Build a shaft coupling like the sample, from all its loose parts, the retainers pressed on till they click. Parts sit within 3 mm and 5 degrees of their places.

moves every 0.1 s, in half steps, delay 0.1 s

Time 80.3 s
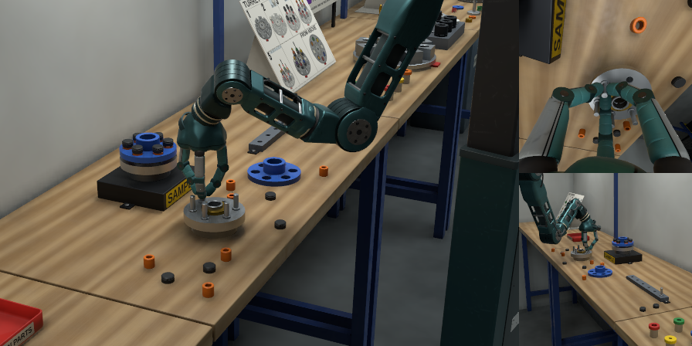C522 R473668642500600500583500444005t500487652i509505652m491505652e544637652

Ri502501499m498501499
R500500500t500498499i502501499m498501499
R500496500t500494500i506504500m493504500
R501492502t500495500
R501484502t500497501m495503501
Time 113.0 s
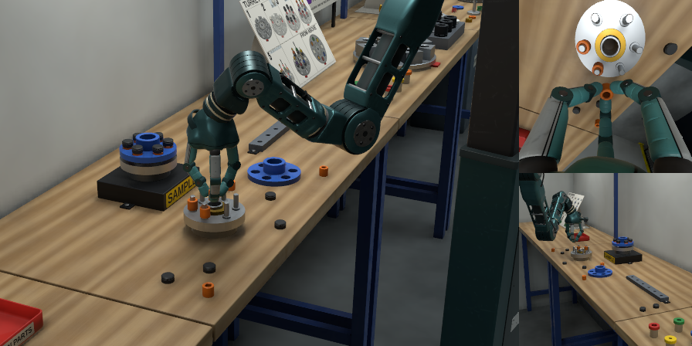C522 R480658621499600499593500462014t500486652i514508652m486508652e544635643

R521512522m516492491
R510514510m516492491
R502510503i483490490m517492491
R498506501m517492491
Rm517492491
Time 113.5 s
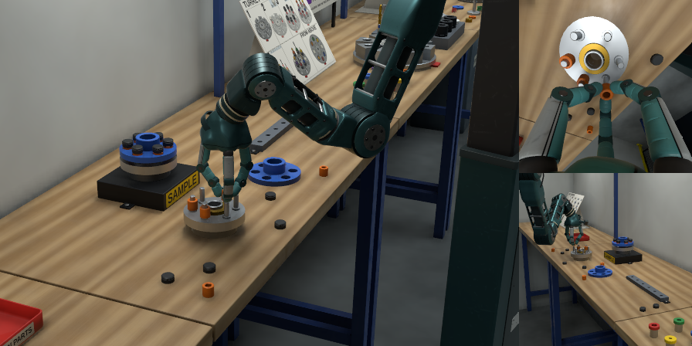C522 R485661625500600500593500462014t500486652i514508652m486508652e549638647

Rm517492491
Rm517492491
Rm517492491
R502502499m517492491
R502504499m517492491
R501508502m517492491
R501508502m517492491
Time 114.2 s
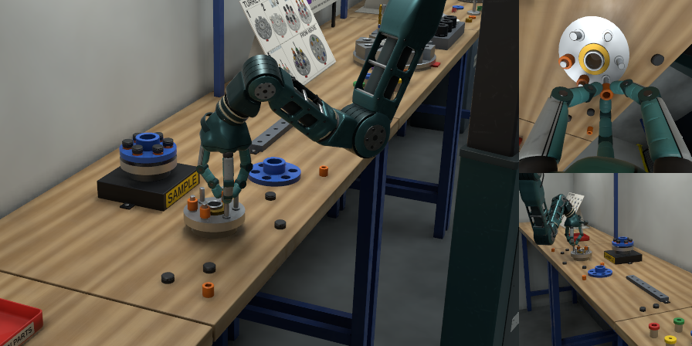C522 R485662625500600500593500462014t500486652i514508652m486508652e549638647

R500510500m517492491
R500510500m517492491
R500506500m517493491
Rm517493491
Rm517493491
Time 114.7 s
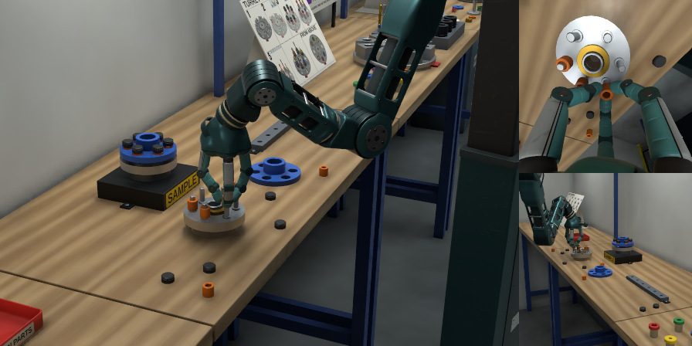C522 R485664626500600500593500462014t500486652i514508652m486508652e550639648

Rm517493491
R500500500m517493491
R500510500m517493491
R500520500m517493490
R500524500t500511494m517493490
R500522500t500509496i487493493m513495494
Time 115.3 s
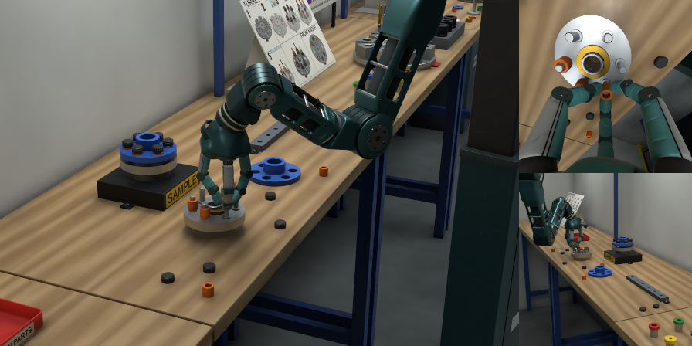C522 R485666625500600500593500462014t500486652i514508652m486508652e551639648

R500514500t500503499i495497498m505498498
R500508500t500499500i501500500m499500500
Rt500499500i501501500m499501500
R503502500t500498500i502501500m499501500
Rt500497500i502501500m498501500
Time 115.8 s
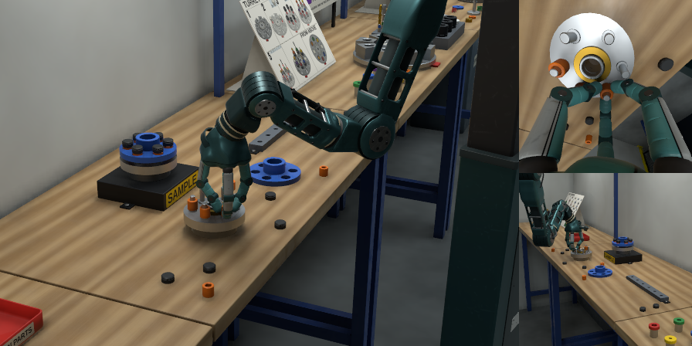C522 R484669625500600500593500462017t500485652i516509653m485509653e552640649

R500500500t500494500i504502500m496502500
R501496502t500493500i503502500
R501490502t500493501i502501500m498501500
R500480500t500498500
R497468500t500498500i502501500m498501500
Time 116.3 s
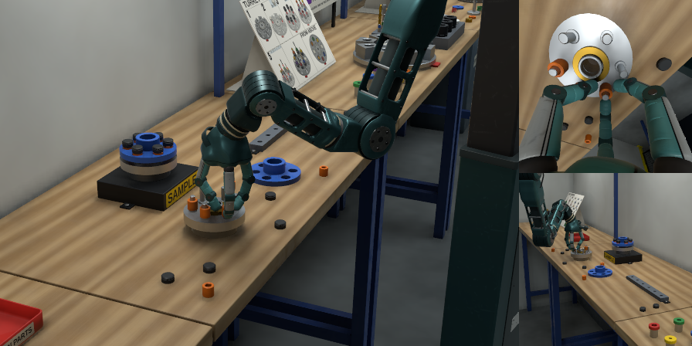C522 R485668626500600500593500462028t500478652i519511653m481511653e552640649

R498454504t500498500i503502500m497502500
R500444513
R500442540500502500500
R503450568500504500500
R503472588
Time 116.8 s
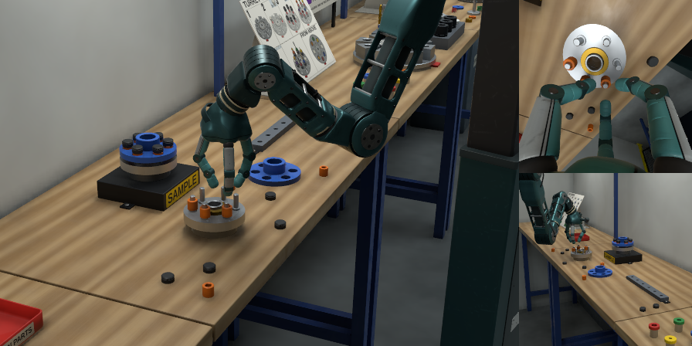C522 R485656629500600500592500462034t500475653i522513653m478513653e548638648

R500496597500502500500
R498516598502504499500
R497526594
R499534590500502500500
R501538589500502500500
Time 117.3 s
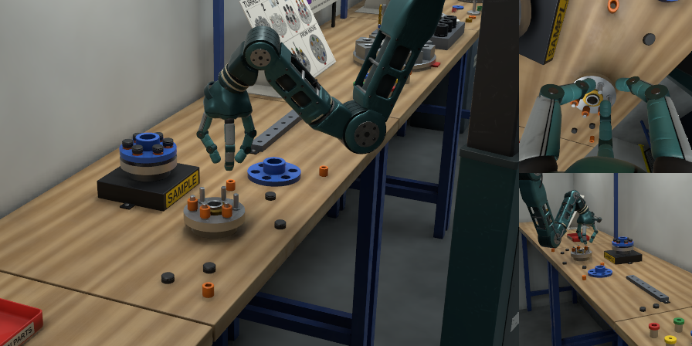C522 R485656654500600500591500459034t500475653i522513653m478513653e550640658

R502544586501504502500
R502548583501504502500
R501550572
R500544557501502502500
R502538536
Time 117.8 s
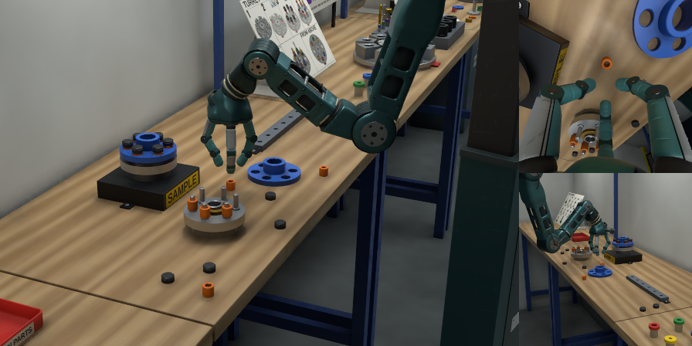C522 R485667676500600499590500457034t500475653i522513653m478513653e558643666

R501528519500502500500
R500514507500502500500
hold
R500500500
hold
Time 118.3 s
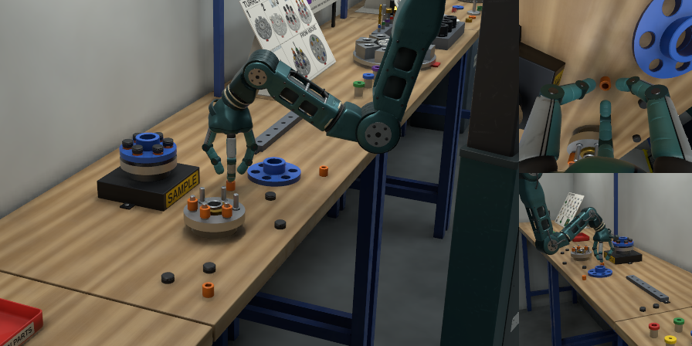C522 R485673681500600499590500455034t500475653i522513653m478513653e560643667

R500502500
R499512498
R500522497
R500526497
R500522500t500503500i497498500m503498500
R500516500t500505500i495497500m505497500
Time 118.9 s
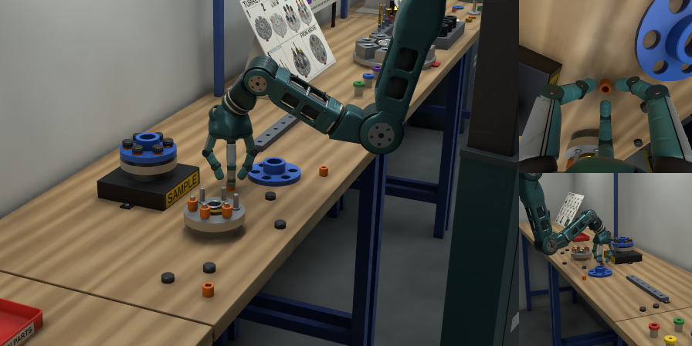C522 R485677681500600499590500455034t500475653i522513653m478513653e562644667

R500510500t500505500
Rt500505500i495497500m505497500
Rt500505500i495497500m505497500
Rt500505500i495497500m505497500
Rt500505500i495497500m505497500
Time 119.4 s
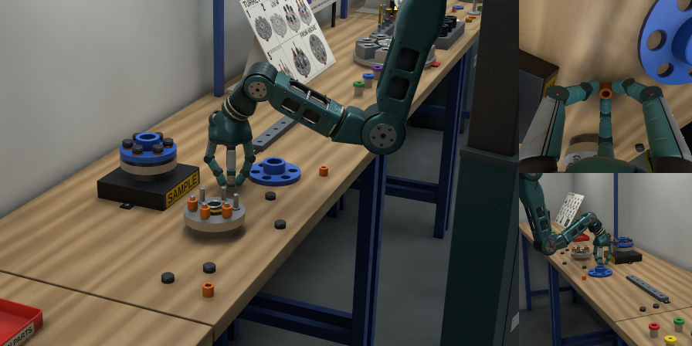C522 R485680681500600500590500455020t500482653i516509653m484509653e563644667

Rt500501500i498499499m503499499
Rt500506497i492495495m508495495
R502498499t500510494i486492491m514492491
R502492499t500513492i483490489m517490489
R501484502t500513493
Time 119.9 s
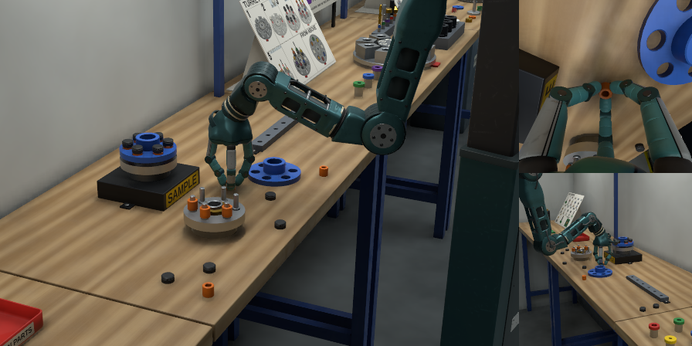C522 R485679681500600500590500455015t500484652i514508652m487508653e563644667

R501478502t500512494i484491491
R500468500
R499462498
R499474498
hold
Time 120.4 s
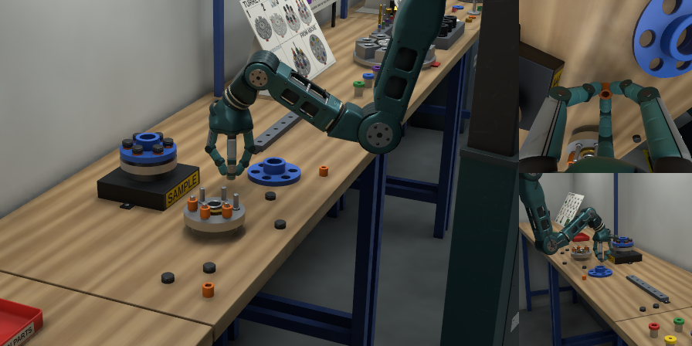C522 R485673681500600500590500455014t500485652i513508652m487507652e561643667

hold
hold
R501484484
R503466463
R506458438
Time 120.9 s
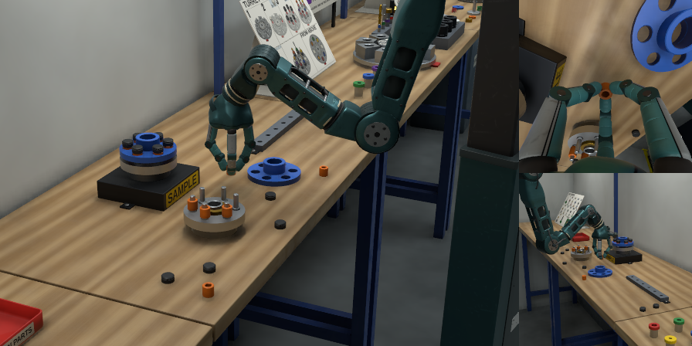C522 R486669678500600499590500455014t500485652i513508652m487507652e560643667

R508462417
R510466403
R511470397
R511476397
R511482400
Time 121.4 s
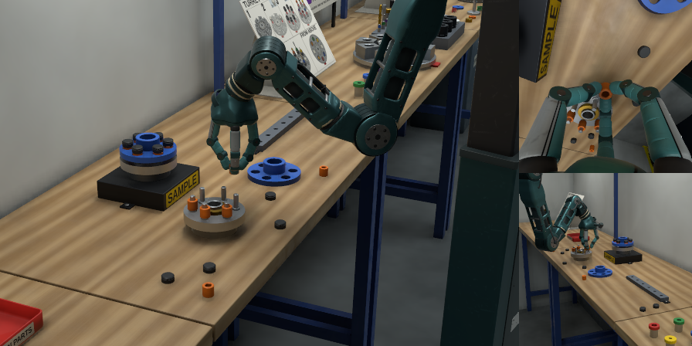C522 R488660655499600500590501455014t500485652i513508652m487507652e556642660

R509488411
R505496426
R503506450
R501514472
R500516487
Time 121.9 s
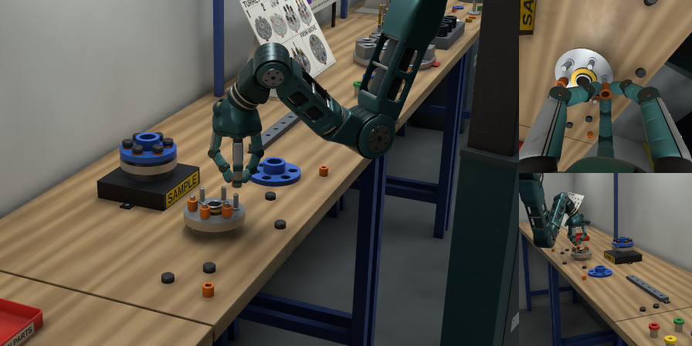C522 R489659636500600500589500455014t500485652i513508652m487507652e553640652

R499512496
R500506500
hold
hold
hold
R498502501
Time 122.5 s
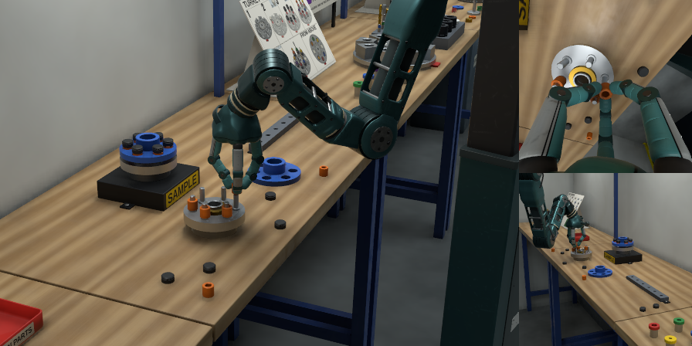C522 R489661635500600500590500455014t500485652i513508652m487507652e554641652

R497504500
R499508498
R500508500
R501510502
R498510501
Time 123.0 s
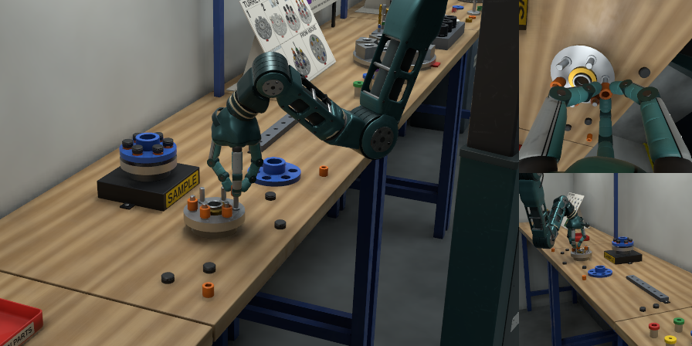C522 R489663635500600500590500456014t500485652i513508652m487507652e554641652

R498506501
R500502500
hold
hold
R500510500
R502520499
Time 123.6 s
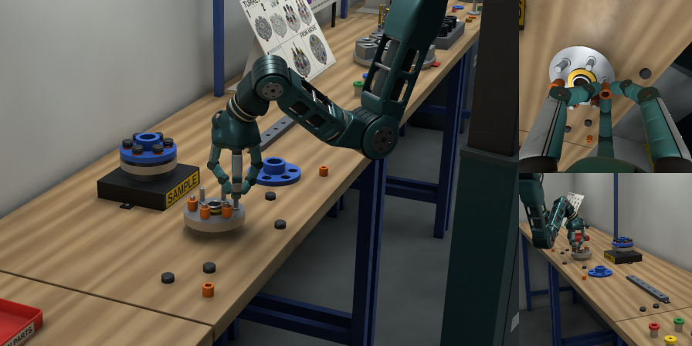C522 R489664635500600499590500455014t500485652i513508652m487507652e555641653

R502522499
R501520502t500509496i488492493m512492493
R500514500t500503499i496497498m504497498
R500508500t500499500i501500500m499500500
Rt500499500i501501500m499501500
